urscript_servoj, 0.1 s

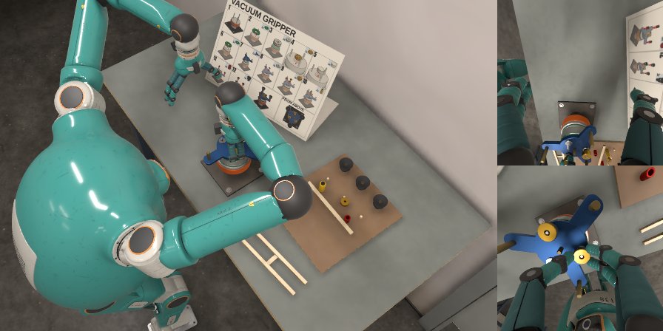R joints 128 50 -79 113 -68 86 15, 384 -23 150, 0 1 -100, -25 -97 -1, 17, tips 0 -17 146, 12 17 146, -12 17 146. L joints 125 85 -81 125 -65 90 72, 385 217 165, -1 0 -100, 100 9 -1, 126, tips 0 84 140, 12 -83 141, -12 -83 141. Torso joints 420. Base. Camera 63 -672 1284, 25 44 -86, 87 -50 0
servoj([2.2367, 0.8703, -1.3830, 1.9775, -1.1940, 1.4964, 0.2594]) # right
rq_move(221) # right
set_thumb([0.000, -0.017, 0.146]) # right
set_index([0.012, 0.017, 0.146]) # right
set_middle([-0.012, 0.017, 0.146]) # right
servoj([2.1881, 1.4831, -1.4172, 2.1865, -1.1431, 1.5716, 1.2603]) # left
rq_move(0) # left
set_thumb([0.000, 0.084, 0.140]) # left
set_index([0.012, -0.083, 0.141]) # left
set_middle([-0.012, -0.083, 0.141]) # left
set_torso([0.420])
set_base([0.000, 0.000, 0.0000])

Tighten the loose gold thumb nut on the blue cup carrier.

servoj([2.2908, 0.8770, -1.4473, 1.9751, -1.1613, 1.4586, 0.7005]) # right
rq_move(251) # right
set_thumb([0.000, -0.005, 0.141]) # right
set_index([0.012, 0.009, 0.144]) # right
set_middle([-0.012, 0.011, 0.144]) # right
servoj([2.1884, 1.4831, -1.4195, 2.1882, -1.1425, 1.5720, 1.2621]) # left
set_thumb([0.000, 0.084, 0.141]) # left
set_index([0.012, -0.082, 0.142]) # left
set_middle([-0.012, -0.083, 0.142]) # left
set_base([0.000, 0.000, -0.0001])
